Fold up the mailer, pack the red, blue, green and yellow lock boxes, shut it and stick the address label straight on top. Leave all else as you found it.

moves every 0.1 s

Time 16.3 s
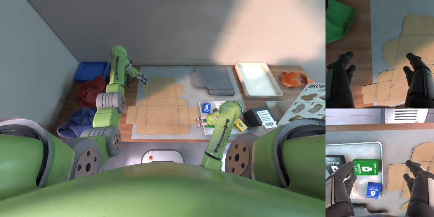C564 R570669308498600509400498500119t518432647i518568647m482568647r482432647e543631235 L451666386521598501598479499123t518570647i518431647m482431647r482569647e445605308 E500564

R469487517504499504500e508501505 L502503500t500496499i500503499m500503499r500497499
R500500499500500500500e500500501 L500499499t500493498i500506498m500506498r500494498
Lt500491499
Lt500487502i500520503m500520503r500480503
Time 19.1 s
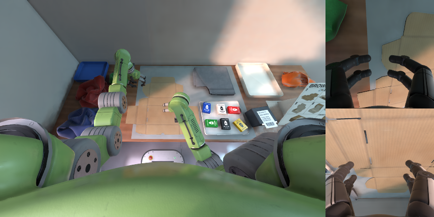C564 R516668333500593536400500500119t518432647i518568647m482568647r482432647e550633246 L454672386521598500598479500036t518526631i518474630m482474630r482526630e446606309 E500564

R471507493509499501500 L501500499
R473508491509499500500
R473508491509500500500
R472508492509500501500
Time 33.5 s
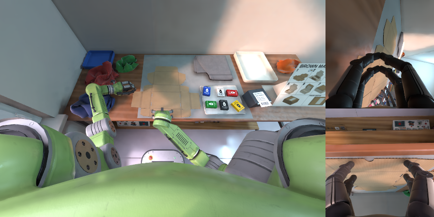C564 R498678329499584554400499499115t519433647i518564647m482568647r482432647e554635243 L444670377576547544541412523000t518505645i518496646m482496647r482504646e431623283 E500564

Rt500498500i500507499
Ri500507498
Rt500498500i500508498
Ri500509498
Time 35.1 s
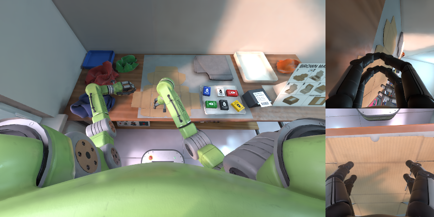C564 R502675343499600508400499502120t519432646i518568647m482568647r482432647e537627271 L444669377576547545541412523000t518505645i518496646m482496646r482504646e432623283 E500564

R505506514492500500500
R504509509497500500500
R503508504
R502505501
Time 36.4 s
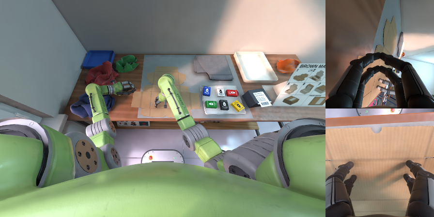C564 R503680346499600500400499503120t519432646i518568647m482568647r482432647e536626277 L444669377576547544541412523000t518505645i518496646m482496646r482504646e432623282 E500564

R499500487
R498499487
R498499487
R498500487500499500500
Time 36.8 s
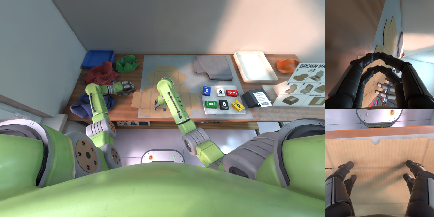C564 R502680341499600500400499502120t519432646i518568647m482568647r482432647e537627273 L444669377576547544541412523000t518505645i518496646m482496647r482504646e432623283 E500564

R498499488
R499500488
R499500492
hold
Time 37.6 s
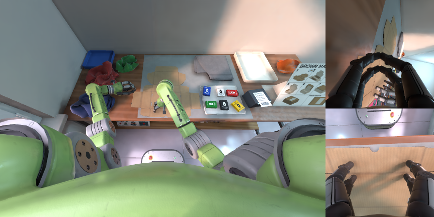C564 R502680338500600500400500502120t519432646i518568647m482568647r482432647e538627270 L444669377576547544541412523000t518505645i518496646m482496646r482504646e432623283 E500564

R501502499
R501502499
R501502499
R501503499
hold
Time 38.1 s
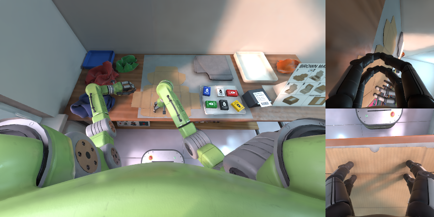C564 R502680338500600501400500502120t519432646i518568647m482568647r482432647e538627270 L444669377576547544541412523000t518505645i518496646m482496647r482504646e432623283 E500564

hold
R500503494
R499502488
R498503484i500499500
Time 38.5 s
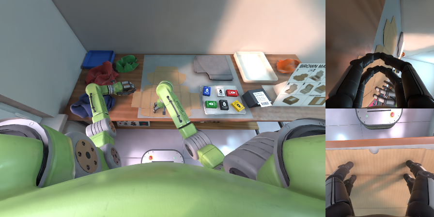C564 R501680336500600501400500502121t518432646i518568647m482568647r482432646e538628268 L444670377576547544541412523000t518505645i518496646m482496647r482504646e432623283 E500564

R498503483
R498502483499499501500
R498502483t500502501
R498502484r500502500
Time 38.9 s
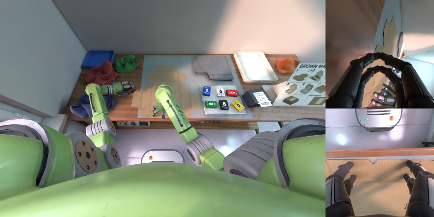C564 R500680330499600500400499501121t518431646i518568646m482568647r482431646e540628264 L444669377576547544541412523000t518505645i518496646m482496647r482504646e432623283 E500564

R498502484
R498502484
R498502483
R498502484500499500500r500502501
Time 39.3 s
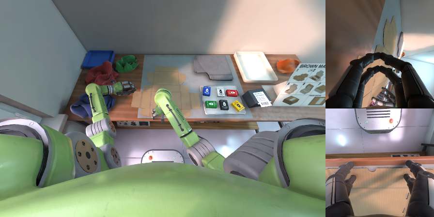C564 R499680325499600500400499501119t518433647i518568646m482568647r482431646e541628260 L444669377576547544541412523000t518505645i518496646m482496647r482504646e432623283 E500564

R498502484t500499499
R498502484
R498502485r500503501
R500502490
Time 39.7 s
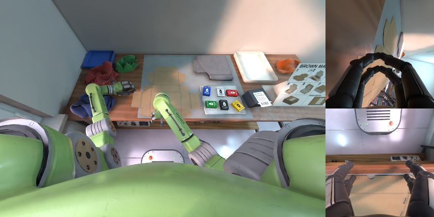C564 R498681319500600501400500500120t518432646i518568646m482568646r482431646e543629256 L444669377576547544541412523000t518505645i518496646m482496647r482504646e432623283 E500564

hold
R501501497r500504502
hold
R501500499 L501499499501501501500t500469478m500545461r500455461
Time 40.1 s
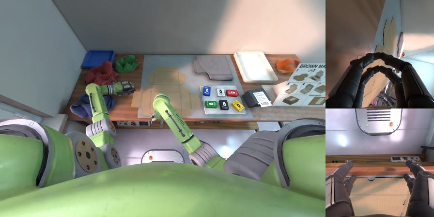C564 R498681318500600501400500500120t518432646i518568646m482568647r482433647e543629256 L444669377576547544541412523000t518505645i518496646m482496647r482504646e432623283 E500564

R505495504r500501500 L501498498503505504500t500477485i500535474m500536473r500465474
R509489508 L501497498506510508500t500491496i500514491m500515491r500485491
R510486511r500498499 L502497498508513510500t500508501i500491500m500492500r500508500
R512487512500501500500 L502497499508513511500t500504501i500495500m500495500r500505500
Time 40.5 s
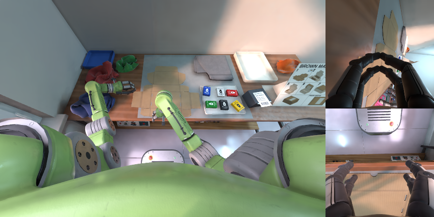C564 R500677321499600500400499500120t518432646i518568646m482568647r482434647e543628257 L444669377577551539551415511000t518507645i518495646m482494646r482506646e431622285 E500564

R516490514500507500500e499499508 L502497498508513511500t500508501i500490500m500491500r500509500
R521494515500514500500 L501496498508513510500t500503501i500495501m500496501r500505501
R525495517500518500500 L501497497508513510500t500508500i500491500m500492500r500509500
R525495517500518500500 L502497498508513511500t500503500i500497500m500497500r500503500
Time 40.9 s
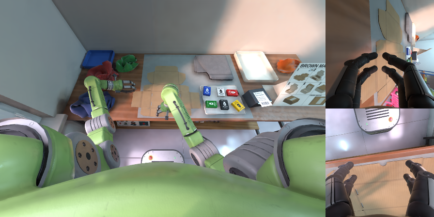C564 R507674326499600500401499513120t518432646i518568646m482568647r482433647e543626260 L444667376575557532562422493010t518513646i518487646m482487647r482513646e431620287 E500564

R525496517500518500500 L502497498508513511500t500507500i500492500m500492500r500507500
R524496517500518500500 L502497498508513510500t500502500i500497500m500497500r500503500
R524496517500518500500 L502497498507513510500t500507500i500492500m500492500r500508500
R524496516501518499500 L502497498507513510500t500502500i500497500m500497500r500503500
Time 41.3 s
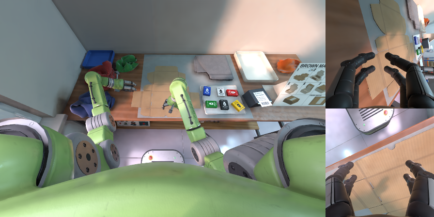C564 R518672335499600499409499542120t518432646i518568646m482568647r482433647e544624263 L445667375571566524571436470023t518520646i518481646m482481647r482519646e432619289 E500564

R524495517501518499500 L502497498508513511500t500507500i500493500m500492500r500507500
R524495517500517500500 L502497497508513511500t500503500i500497500m500497500r500503500
R524495517500517500500 L502497497508513510500t500508500i500492500m500492500r500508500
R524496516500518499500 L502497497508513510500t500502500i500497500m500498500r500503500
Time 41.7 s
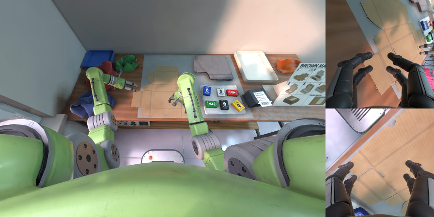C564 R527670342499600500421499561120t518432646i518568646m482568647r482433647e545622268 L445666374565574520572450452034t518525646i518475646m482475647r482525646e434619290 E500564

R524498515500518499500 L502497497508513510500t500507500i500493500m500493500r500507500
R523500513499518499500 L502497498508513511500t500502500i500497500m500497500r500503500
R523501512498518499500 L502497498507513511500t500508500i500492500m500492500r500508500
R523501513498517499500 L502497497507513510500t500502500i500498500m500497500r500502500
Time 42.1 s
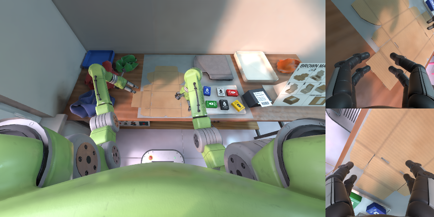C564 R538670349500600498442502582120t518432646i518568646m482568647r482433647e546620274 L446665374555582517566469432046t518531647i518469646m482469647r482531646e436619290 E500564

R522501513498517499500e505498518 L502497497508513510500t500507500i500493500m500493500r500507500e503499500
R522502513498518498500 L502498497507513510500t500502500i500497500m500497500r500503500
R522502512498518498500 L502500496504513510500t500507500i500492500m500492500r500508500
R522501513498518499500 L503503495500513510500t500502500i500498500m500498500r500502500
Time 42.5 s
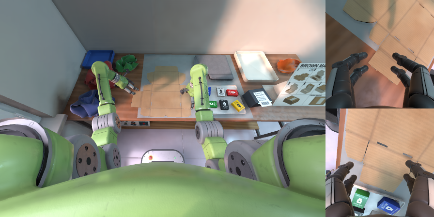C564 R547671355500600494465506594120t518432646i518568646m482568647r482433647e548618282 L446665372546587515555485418057t518537647i518463646m482463647r482537646e438619289 E500564

R523500513499517499500 L503504495498513510500t500507500i500493500m500493500r500507500
R523501513499517499500 L504504495498513510500t500502500i500498500m500498500r500502500
R522501513498518499500 L503504495498513510500t500507500i500492500m500492500r500508500
R521502512498517499500 L503504495498513510500t500502500i500498500m500498500r500502500
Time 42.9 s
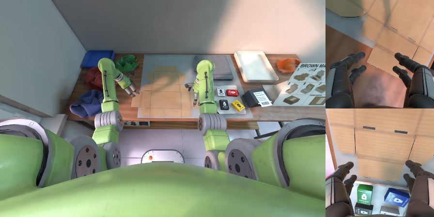C564 R557672361499600490491509599120t518432646i518568646m482568647r482433647e552615289 L447667370535594505540490409068t518542647i518458646m482458647r482542647e441618292 E500564

R514505507499510499500 L503504495498513510500t500507500i500493500m500493500r500507500
R505510502 L503505495498513509500t500502500i500498500m500498500r500502500
R500511499 L503505494497513510500t500507500i500492500m500493500r500508500
R499511499 L503504494498513510500t500502500i500498500m500498500r500502500
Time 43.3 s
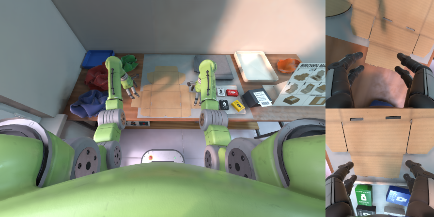C564 R560676363499599489500511599120t518432646i518568646m482568647r482433647e553614292 L448670368522598496523491403079t518547647i518453647m482453647r482547647e444617294 E500564

R500506499 L503504494498513510500t500507500i500493500m500493500r500507500
R500502499 L503505495498513510500t500502500i500498500m500498500r500502500
L503505495498513510500t500507500i500493500m500493500r500507500
L503505495498512509500t500510500i500489500m500489500r500511500
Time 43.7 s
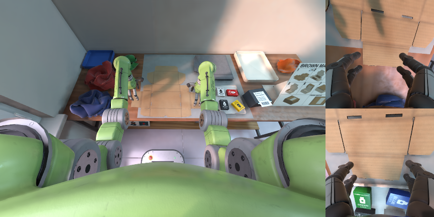C564 R560678363499599489499511599120t518432646i518568646m482568647r482433647e553615292 L449672366506599491506490401089t518553647i518448647m482448647r482552647e448617295 E500564

L502507496499508506500t500514500i500484500m500484500r500516500
L501509498t500512500i500488500
L501510498
L500509499
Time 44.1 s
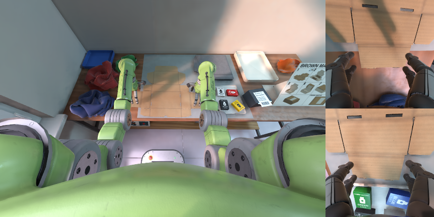C564 R560678363499599490499510599120t518432646i518568646m482568647r482433647e553615292 L449676365500599489499489401119t518568647i518432647m482432647r482568647e450619294 E500564

L500505499
hold
L500499499500500500500t500499500
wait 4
R499499499 L499499498
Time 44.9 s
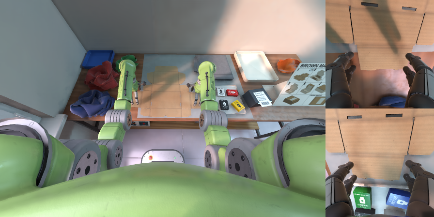C564 R560678363499599490499510599120t518432646i518568646m482568647r482433647e553615292 L449678365500599489499489401120t518568647i518432647m482432647r482568647e450619294 E500564

hold
hold
hold
R500500498 L500500498
R500501498 L500502497
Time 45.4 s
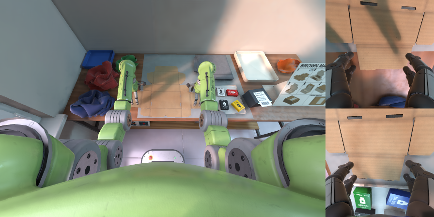C564 R560678363499599490499510599120t518432646i518568646m482568647r482433647e553615292 L449678365500599489499489401120t518568647i518432647m482432647r482568647e450620294 E500564

R500502498500501499500 L500502497
R499502498 L499502497
L499501497
R499500498
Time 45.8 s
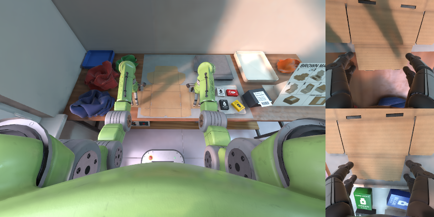C564 R560678363500599490500510599120t518432646i518568646m482568647r482433647e553616292 L449678364500599490499490401120t518568647i518432647m482432647r482568647e449620293 E500564

hold
hold
R500500497 L500500497
R500500495 L500500495
R500500493 L500500493m500501500
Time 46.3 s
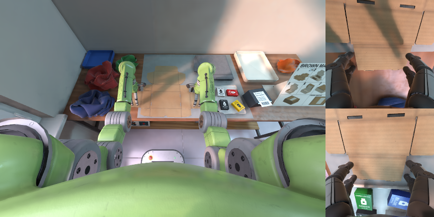C564 R560679362500599490500510599120t518432646i518568646m482569646r482433647e553616290 L449679363500599490499490401120t518568647i518431647m482431647r482568647e449621292 E500564

R500500492500500500500 L500500492
R499500489m500498501 L499500489
R498500486 L499499485m500502500
R498500484 L498500482
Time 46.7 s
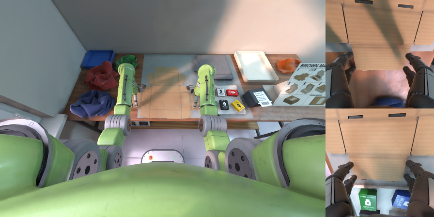C564 R559679358500600490500510600120t518432646i518568646m482569647r482433647e552617286 L449678359500599490499490401121t518568647i518431646m482432647r482568647e449622288 E500564

R498500483i500499501m500497500 L498500482m500501500
R498500483 L497500483
R498500483 L497500483
R498500484 L498500483m500499500
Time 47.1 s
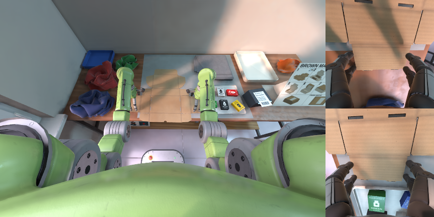C564 R559679351500600491500509600121t518432646i518569647m482566647r482433647e552619280 L448679352500599490499490401120t518568647i518431646m482433647r482568647e449624282 E500564

R498500484m500501500 L498500483
R498500484 L498500483
R498500484i500498501 L497500482i500502500
R498500483i500497501 L498500482
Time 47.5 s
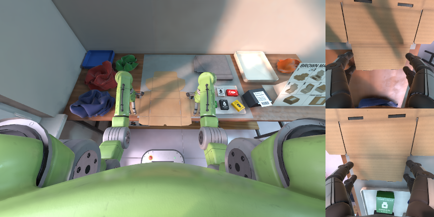C564 R558679345500600491500509600121t518432646i518569647m482568646r482433647e551620274 L447679346500599490499490401121t518568647i518431646m482431646r482568647e449626275 E500564

R498500483 L498499482
R498500483 L498499482m500501500
R498500484 L498500483
R498500484i500497500 L498500483i500501501
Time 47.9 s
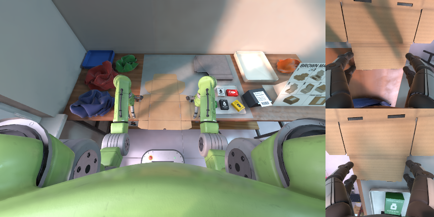C564 R557679338500600490500510600121t518432646i518568647m482568646r482433647e550621267 L446678339500599490499490401120t518568647i518432646m482432646r482568647e449627268 E500564

R498500484 L498500483
R498500484i500497500 L498500482
R498500486 L498500483
R498500491 L499500489
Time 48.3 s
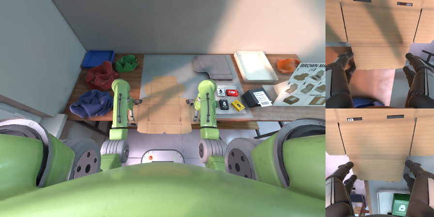C564 R556679332500600490500510600119t518432646i518566647m482568646r482433647e550621261 L445678332500599490499490401120t518568647i518431647m482432646r482568647e449627261 E500564

Ri500499500
R500500499
Ri500500501
Ri500501500 L500500499i500502500
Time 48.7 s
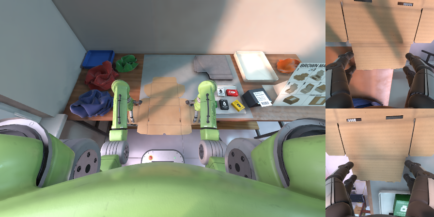C564 R556679332500600490500510600118t518432646i518566647m482568646r482433647e550621261 L445678331500599490499490401120t518568647i518432647m482432646r482568647e449627261 E500564

hold
Ri500502500
L500501499
hold
Ri500501500
Li500501501
